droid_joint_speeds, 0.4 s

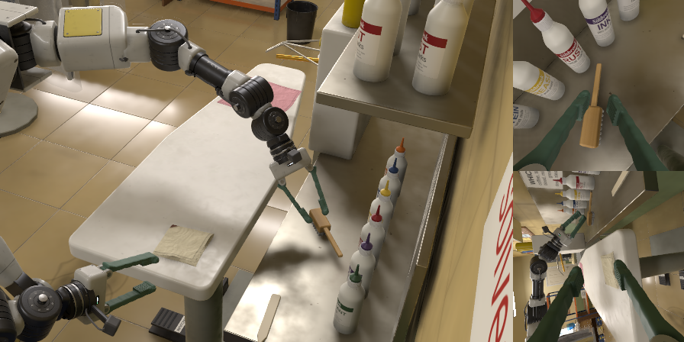R joints 101 49 -82 102 -18 11 -28, 662 -78 94, 34 88 -32, 3 -35 -94, 50. L joints 122 31 -107 54 -33 8 61, 910 308 40, 64 -28 -71, -71 -56 -43, 28. Torso joints 419. Camera 1134 -771 991, -27 75 -61, 93 37 5

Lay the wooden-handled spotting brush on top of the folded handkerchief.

[0.00, 0.00, 0.00, 0.00, 0.00, 0.00, 0.00, 0.59, -0.07, -0.13, 0.00, -0.25, 0.05, 0.08, -0.04, 0.77, 0.000]
